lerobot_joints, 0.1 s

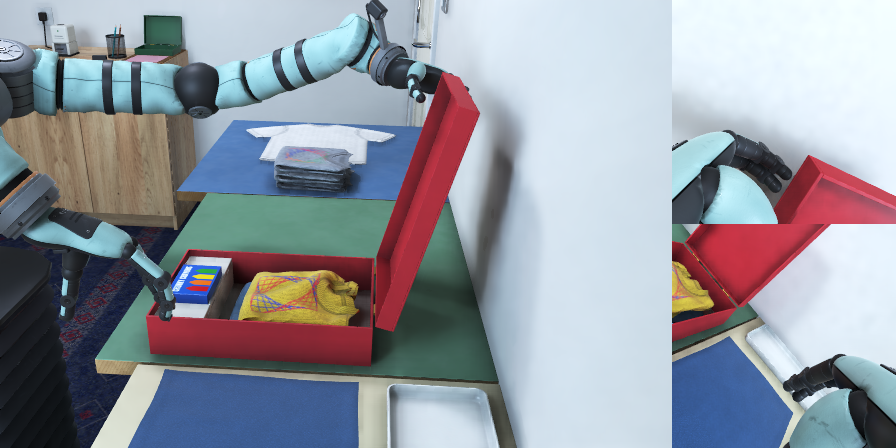R joints 78 89 -53 142 89 -89 101, 446 -215 180, 8 0 -100, 99 9 8, 81, tips 13 -9 104, 18 88 105, 3 89 105. L joints 85 39 -25 47 104 -59 71, 777 148 311, 17 -95 -25, -95 -22 21, 51, tips 13 -8 105, 18 -71 105, 3 -70 105. Torso joints 181. Base. Camera 692 -720 512, -6 91 -41, 100 8 2
{"right_j1.pos": 77.9, "right_j2.pos": 88.6, "right_j3.pos": -52.7, "right_j4.pos": 142.5, "right_j5.pos": 88.6, "right_j6.pos": -89.3, "right_j7.pos": 100.6, "right_grip.pos": 100, "right_thumb_x.pos": 12.7, "right_thumb_y.pos": -9.5, "right_thumb_z.pos": 103.6, "right_index_x.pos": 17.8, "right_index_y.pos": 88.1, "right_index_z.pos": 104.6, "right_middle_x.pos": 3.3, "right_middle_y.pos": 88.8, "right_middle_z.pos": 105.2, "left_j1.pos": 84.6, "left_j2.pos": 39.4, "left_j3.pos": -24.5, "left_j4.pos": 47.1, "left_j5.pos": 104.0, "left_j6.pos": -58.6, "left_j7.pos": 70.6, "left_grip.pos": 63, "left_thumb_x.pos": 13.0, "left_thumb_y.pos": -7.5, "left_thumb_z.pos": 104.6, "left_index_x.pos": 17.8, "left_index_y.pos": -71.4, "left_index_z.pos": 105.5, "left_middle_x.pos": 3.0, "left_middle_y.pos": -70.2, "left_middle_z.pos": 105.2, "t1.pos": 181.3, "forward.pos": 0.0, "left.pos": 0.0, "turn_left.pos": 0.0}

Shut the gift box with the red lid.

{"right_j1.pos": 78.0, "right_j2.pos": 88.6, "right_j3.pos": -52.7, "right_j4.pos": 142.5, "right_j5.pos": 88.6, "right_j6.pos": -89.3, "right_j7.pos": 100.6, "right_grip.pos": 100, "right_thumb_x.pos": 12.8, "right_thumb_y.pos": -9.3, "right_thumb_z.pos": 103.6, "right_index_x.pos": 17.8, "right_index_y.pos": 88.6, "right_index_z.pos": 104.6, "right_middle_x.pos": 3.3, "right_middle_y.pos": 88.4, "right_middle_z.pos": 104.9, "left_j1.pos": 84.9, "left_j2.pos": 38.6, "left_j3.pos": -25.1, "left_j4.pos": 47.3, "left_j5.pos": 102.8, "left_j6.pos": -57.7, "left_j7.pos": 71.5, "left_grip.pos": 58, "left_thumb_x.pos": 13.0, "left_thumb_y.pos": -11.4, "left_thumb_z.pos": 104.6, "left_index_x.pos": 17.8, "left_index_y.pos": -69.8, "left_index_z.pos": 105.5, "left_middle_x.pos": 3.0, "left_middle_y.pos": -69.7, "left_middle_z.pos": 105.2, "t1.pos": 181.3, "forward.pos": -0.2, "left.pos": -0.2, "turn_left.pos": 0.0}
